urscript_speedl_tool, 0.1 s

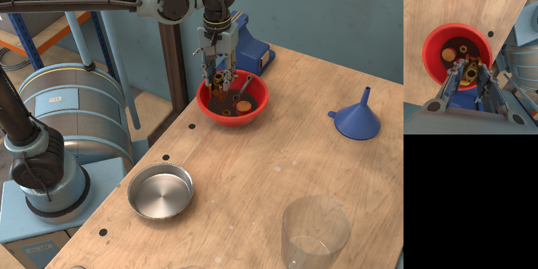R -2 714 806, -1 100 -1, -91 0 42, 36. Camera 1701, -5 76 65, 100 7 0

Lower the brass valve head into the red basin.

speedl(in_tool([-0.009, 0.007, 0.103, 0.00, 0.00, 0.00]), a=5)
rq_move(255)
